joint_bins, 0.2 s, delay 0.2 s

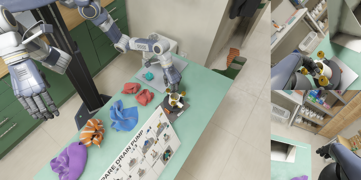R joints -38 82 23 81 -44 -116 -9, 544 -59 527, 0 0 -100, 100 0 0, 96, tips 15 -12 123, 21 106 124, 4 106 125, -13 107 122, -28 104 102. L joints 70 29 -42 88 32 -74 -20, 482 447 161, 0 0 -100, -100 -9 0, 33, tips 15 -22 125, 24 -70 125, 7 -70 125, -10 -40 66, -21 -39 59. Torso joints 762. Base. Camera 929 82 966, -54 20 -82, 44 90 -7

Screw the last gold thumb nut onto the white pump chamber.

128 128 128 128 128 128 128 255 128 128 128 128 128 128 128 128 128 128 128 128 128 128 128 127 125 128 131 120 129 137 88 128 128 128 128 128 128 128 128 128 128 128 128 128 128 128 128 128 128 128
